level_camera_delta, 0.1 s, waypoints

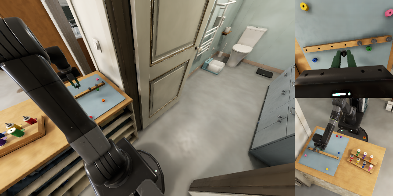R -499 474 542, 0 100 0, 74 0 68, 17. Base. Head -45 48. Camera 576, 0 74 67, 100 0 0

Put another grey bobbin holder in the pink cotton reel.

R450460440500501500484 B500500500 E502499
